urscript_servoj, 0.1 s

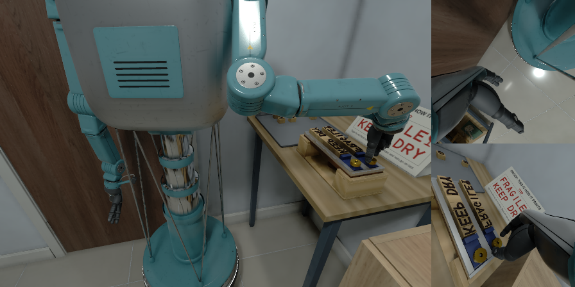R joints -47 -7 89 100 75 -63 -45, -116 -578 913, 0 0 -100, 68 -74 0, 19, tips 15 23 124, 15 70 126, 7 44 72. L joints -10 5 -8 25 -6 -32 28, -74 279 542, -82 -3 -57, -54 -29 79, 96, tips 15 12 123, 21 -106 124, 4 -106 125. Torso joints 417. Base. Camera -648 -204 1268, 85 8 -52, 8 -100 -3
servoj([-0.8187, -0.1230, 1.5455, 1.7445, 1.3168, -1.1016, -0.7921]) # right
rq_move(206) # right
set_thumb([0.015, 0.023, 0.124]) # right
set_index([0.015, 0.070, 0.126]) # right
set_middle([0.007, 0.044, 0.072]) # right
servoj([-0.1720, 0.0788, -0.1456, 0.4296, -0.1120, -0.5530, 0.4869]) # left
rq_move(0) # left
set_thumb([0.015, 0.012, 0.123]) # left
set_index([0.021, -0.106, 0.124]) # left
set_middle([0.004, -0.106, 0.125]) # left
set_torso([0.417])
set_base([0.000, 0.000, 0.0000])

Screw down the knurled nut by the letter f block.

servoj([-0.8626, -0.0634, 1.5408, 1.6648, 1.4503, -1.1837, -1.0040]) # right
set_middle([0.006, 0.043, 0.073]) # right
servoj([-0.1727, 0.0787, -0.1457, 0.4311, -0.1124, -0.5540, 0.4875]) # left
